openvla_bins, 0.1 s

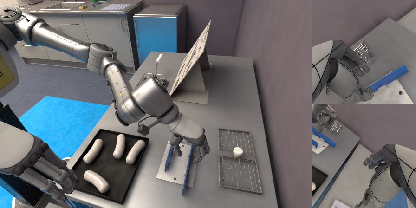R -219 140 367, 7 77 63, 95 13 -26, 104, tips 9 -10 133, 25 112 135, 7 113 135, -11 113 131. L 99 158 575, 6 77 64, -95 -14 27, 34, tips 14 -25 134, 25 -75 136, 7 -76 135, -10 -44 72. Base. Camera 583, -7 -77 -63

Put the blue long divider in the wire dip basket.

128 128 128 128 128 128 255 128 128 128 128 128 128 128 128 128 128 128 128 128 128 128 128 128 128 82 128 128 128 128 128 128 128 128 128 128 128 128 128 128 128
